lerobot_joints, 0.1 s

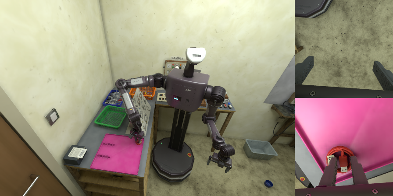R joints 85 58 -117 111 -61 -13 -40, 383 -259 833, -1 0 -100, 0 -100 0, 24. L joints -17 0 20 119 25 -105 -43, 324 369 840, 0 0 -100, 0 100 0, 110. Torso joints 776. Base. Camera 991 143 1818, -72 -37 -59, -46 89 0
{"right_j1.pos": 85.5, "right_j2.pos": 57.7, "right_j3.pos": -117.5, "right_j4.pos": 111.0, "right_j5.pos": -61.5, "right_j6.pos": -13.0, "right_j7.pos": -39.6, "right_grip.pos": 22, "left_j1.pos": -17.1, "left_j2.pos": 0.3, "left_j3.pos": 19.8, "left_j4.pos": 119.4, "left_j5.pos": 24.7, "left_j6.pos": -104.7, "left_j7.pos": -42.8, "left_grip.pos": 100, "t1.pos": 776.5, "forward.pos": 0.0, "left.pos": 0.0, "turn_left.pos": 0.0}

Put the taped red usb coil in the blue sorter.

{"right_j1.pos": 85.1, "right_j2.pos": 57.5, "right_j3.pos": -117.6, "right_j4.pos": 110.6, "right_j5.pos": -60.9, "right_j6.pos": -13.2, "right_j7.pos": -39.8, "right_grip.pos": 22, "left_j1.pos": -17.1, "left_j2.pos": 0.3, "left_j3.pos": 19.8, "left_j4.pos": 119.4, "left_j5.pos": 24.7, "left_j6.pos": -104.6, "left_j7.pos": -42.8, "left_grip.pos": 100, "t1.pos": 776.5, "forward.pos": 0.0, "left.pos": 0.0, "turn_left.pos": 0.0}
